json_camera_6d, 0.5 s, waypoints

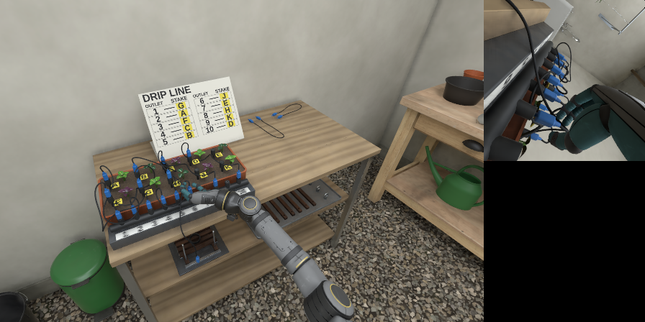R -170 83 835, -57 -44 70, -81 11 -58, 19, tips 12 23 104, 17 55 105, 3 55 105. Base. Camera 1544, 0 -78 -63
{"arm": {"position": [-0.170, 0.083, 0.835], "rotation": [-0.177, 0.892, 0.416, -0.806, 0.111, -0.582], "gripper": 0.019, "thumb": [0.012, 0.023, 0.104], "index": [0.017, 0.055, 0.105], "middle": [0.003, 0.055, 0.105]}, "base": [0.000, 0.000, 0.000]}

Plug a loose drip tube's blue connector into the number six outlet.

{"arm": {"position": [-0.170, 0.082, 0.835], "rotation": [-0.177, 0.892, 0.416, -0.806, 0.111, -0.581], "gripper": 0.020, "thumb": [0.012, 0.023, 0.104], "index": [0.017, 0.055, 0.105], "middle": [0.003, 0.055, 0.105]}, "base": [0.000, 0.000, 0.000]}
